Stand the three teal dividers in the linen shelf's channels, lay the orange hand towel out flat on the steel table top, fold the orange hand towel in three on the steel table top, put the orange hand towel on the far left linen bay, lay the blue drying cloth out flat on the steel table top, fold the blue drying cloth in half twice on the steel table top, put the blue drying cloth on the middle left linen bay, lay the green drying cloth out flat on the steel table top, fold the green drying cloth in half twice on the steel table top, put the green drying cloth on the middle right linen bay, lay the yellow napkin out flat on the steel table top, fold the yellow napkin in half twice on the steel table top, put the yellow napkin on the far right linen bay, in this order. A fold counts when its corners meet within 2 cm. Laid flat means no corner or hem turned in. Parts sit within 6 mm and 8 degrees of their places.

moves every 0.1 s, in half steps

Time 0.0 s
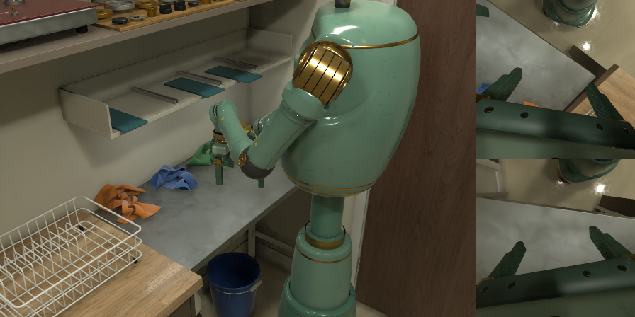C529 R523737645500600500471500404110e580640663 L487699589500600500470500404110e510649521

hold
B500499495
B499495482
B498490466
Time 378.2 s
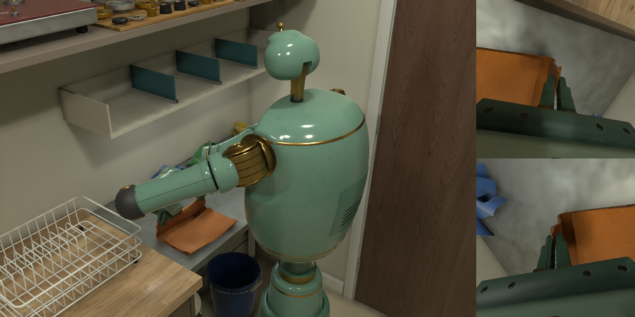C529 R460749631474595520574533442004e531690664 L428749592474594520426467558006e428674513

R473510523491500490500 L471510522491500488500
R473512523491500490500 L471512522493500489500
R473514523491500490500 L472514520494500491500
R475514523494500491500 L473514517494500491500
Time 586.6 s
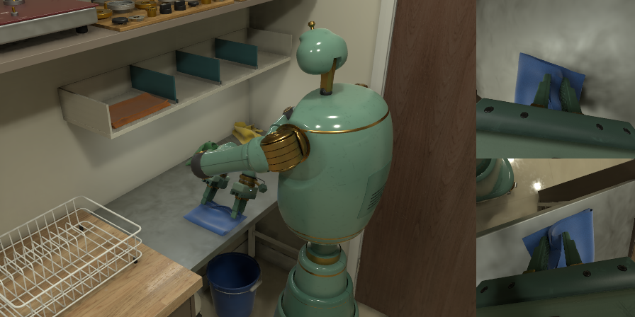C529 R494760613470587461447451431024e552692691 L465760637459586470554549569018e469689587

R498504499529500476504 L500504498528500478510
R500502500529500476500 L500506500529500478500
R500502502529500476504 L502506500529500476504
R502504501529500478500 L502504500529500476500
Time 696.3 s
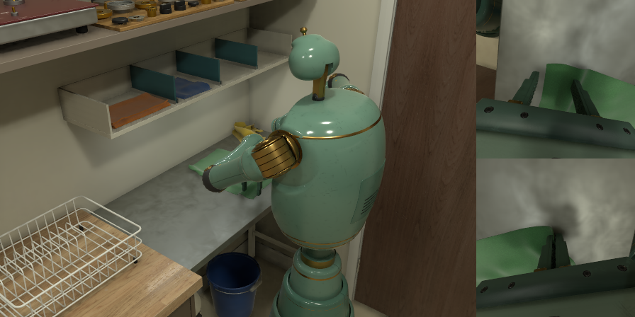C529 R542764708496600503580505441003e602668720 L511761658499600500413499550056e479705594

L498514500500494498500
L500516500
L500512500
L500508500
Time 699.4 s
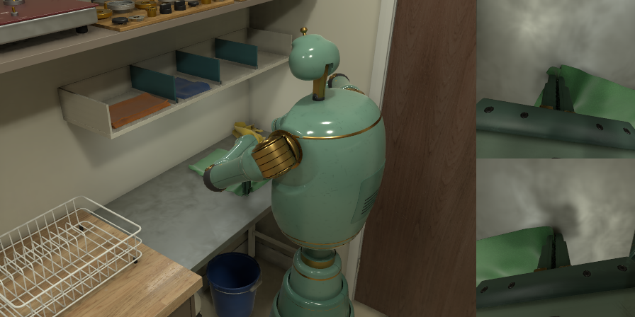C529 R542764708496600503580505441003e602668720 L505763662500600500412500548003e479705594

L498504499
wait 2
R501492498 L501494496500502500500
R505480497500500498500 L502482493500504500500
R505466495497502495500 L506468492500506500500
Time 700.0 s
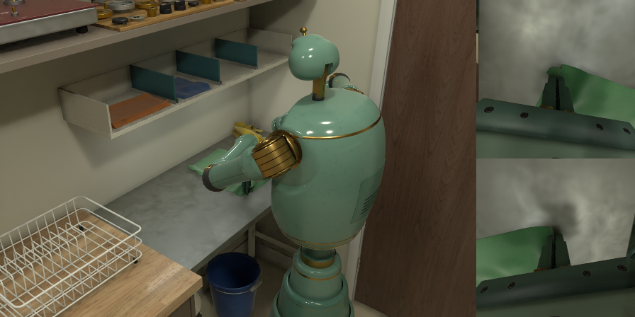C529 R542762707497600503580504441003e603667720 L505762661500600500413500549003e478704594

R506456490497502495500 L508456490500506500500
R505450486497500495500 L507448488498506500500
R504444484497500497500 L507444486498506499500
R502444483 L504444483500506498500
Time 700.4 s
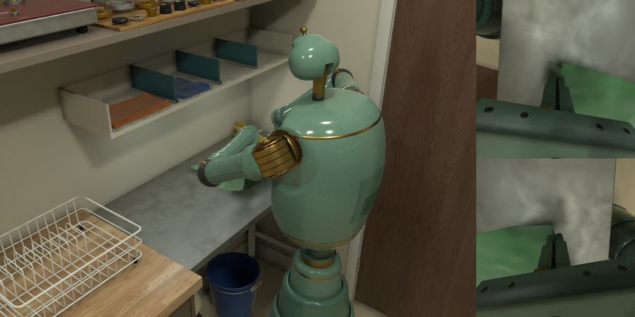C529 R543751705500600500580500440003e606663720 L507751659500600500415500553003e474699594

R497444480500502498500e502472500 L499444480500506500500e476472496
R494442475e496470501 L496442476498506500500e474468494
R493444473 L493442473498506500500e469464493
R494444470 L493442471500506500500
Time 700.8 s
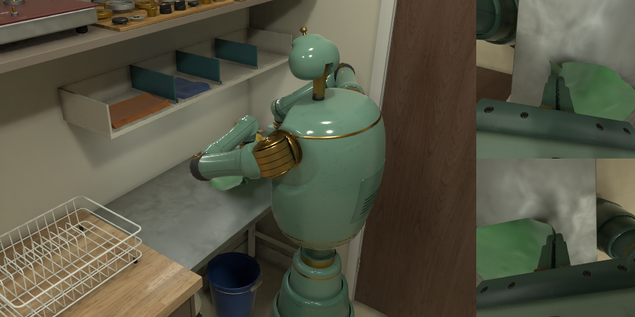C529 R542739700500600500579500439003e606657720 L506739654500600500418500557003e468692593

R492444469 L493444471498506499500
R492444467500502500500 L493446471498506499500
R491446465 L492446469
R493448465 L494446469498504500500
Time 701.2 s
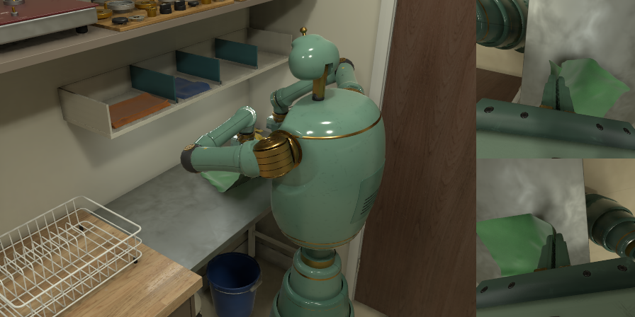C529 R541727693500600500579500439003e605652720 L505727647500600500420500560003e461683590

R494448467500500498500 L494444469e479454489
R492448467 L494446467e480456485
R490450468 L493450465498500500500e479456483
R492450467501500498500 L493450463
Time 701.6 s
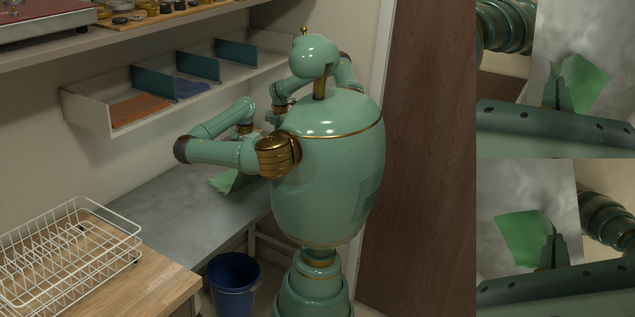C529 R539716686501600500579500439003e601645719 L503715640499600499421500561003e457673587

R492450467 L493448463498500500500
R493448465 L493448463
R494448462 L493450465496500501500
R494448460501500498500 L493450465
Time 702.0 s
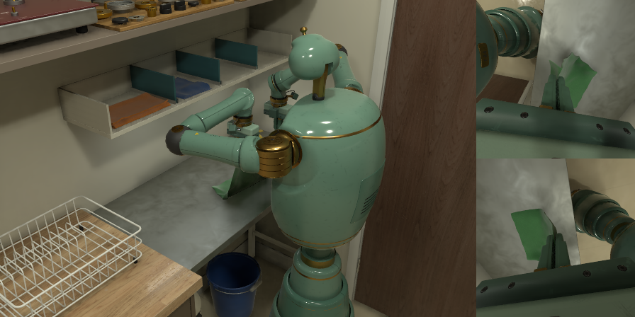C529 R537704678501600501579500438003e596636717 L501704632499600499421500561003e453662582

R494450460 L495450464e488456476
R492452461e476452479 L494452460498500500500e489460474
R492454461 L496452460
R496454460 L498450459498500500500
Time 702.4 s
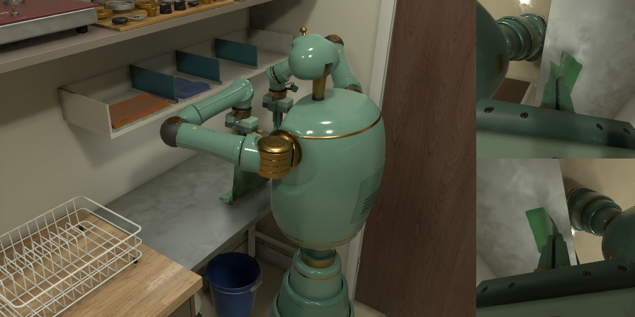C529 R536694670502600502579500438003e590626713 L500694624498600498421500562003e450652576

R498456459500500498500 L500452459
R500456459 L502452460498500499500
R501456456 L504456460
R505456455 L506458457
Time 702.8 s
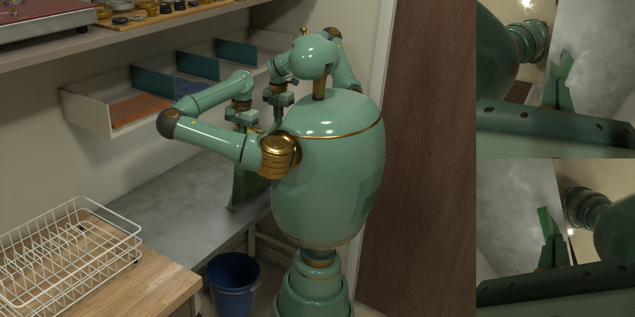C529 R536684661503600502579499438003e587617707 L501684615499600497421501561003e449642569

R509458456 L508460457
R510462458498500499500 L509460456498500499500
R507466463 L509466461e515428447
R505472470 L507474469e529404437
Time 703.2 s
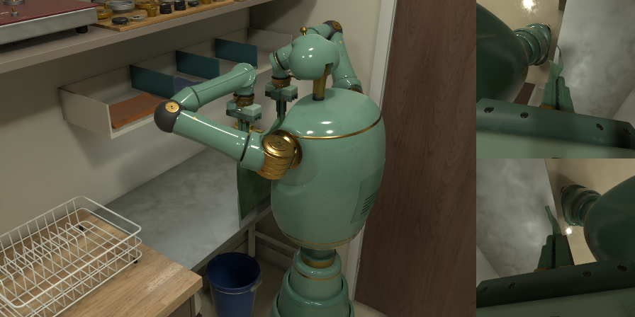C529 R538676652503600502579498438003e586610702 L502676606499600496421502561003e451631559

R505480478500500498500 L505480478e536412439
R505490488 L501488489e525448463
hold
hold
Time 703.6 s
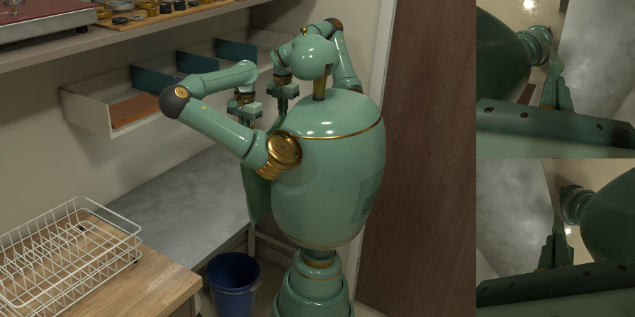C529 R538673649504600502579498438003e585608700 L503673603499600496421502561003e456619551

hold
L502498500
hold
hold
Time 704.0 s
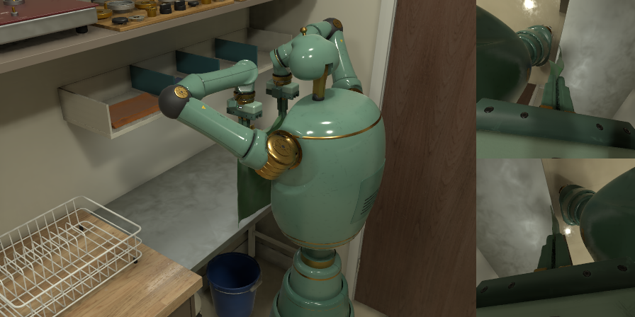C529 R538673649504600502579498438003e585608700 L503673603499600496421502561003e456619551

hold
hold
hold
hold
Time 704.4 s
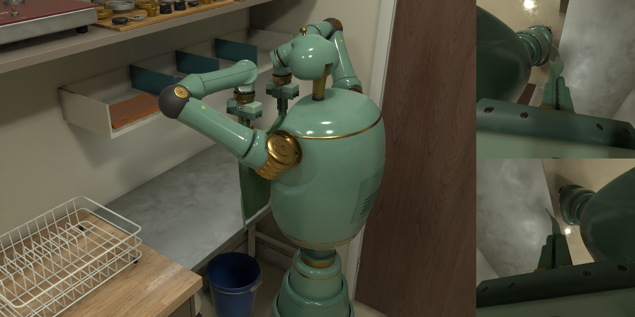C529 R538673649504600502579498438003e585608700 L503673604499600496421502561003e456619551

hold
hold
hold
hold
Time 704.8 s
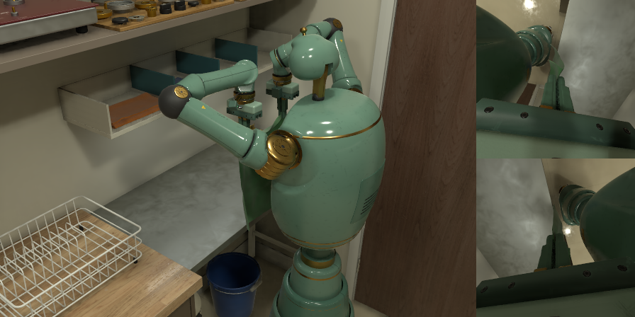C529 R538673649504600502579498438003e585608700 L503673604499600496421502561003e456619551

hold
hold
hold
hold
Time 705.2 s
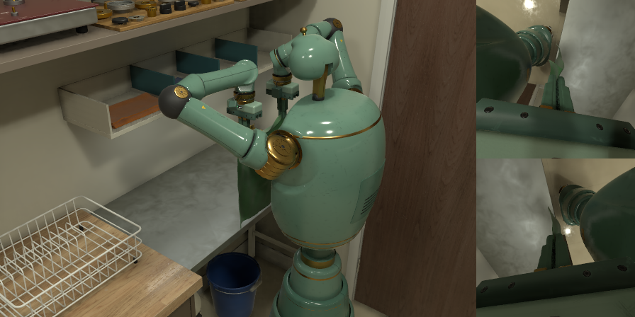C529 R538673649504600502579498438003e585608700 L503673604499600496421502561003e456619551

hold
hold
hold
hold
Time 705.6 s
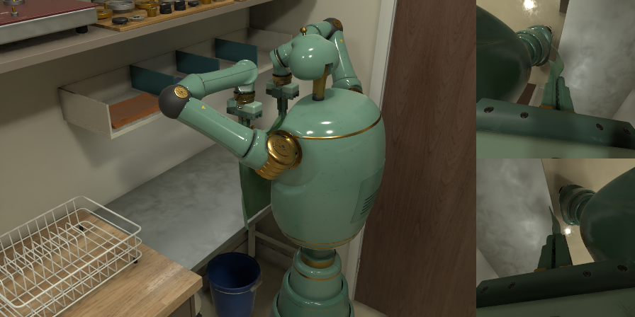C529 R538673649504600502579498438003e585608700 L503673604499600496421502561003e456619551

hold
hold
hold
hold
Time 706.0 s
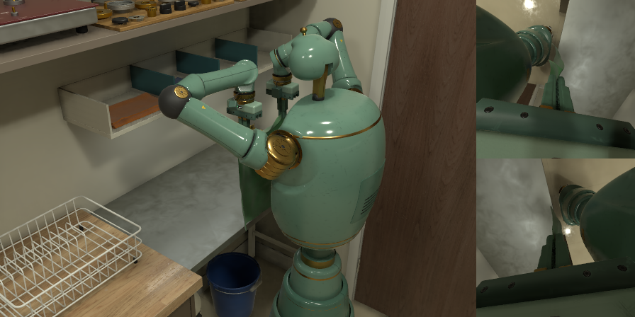C529 R538673649504600502579498438003e585608700 L503673604499600496421502561003e456619551

hold
hold
hold
hold
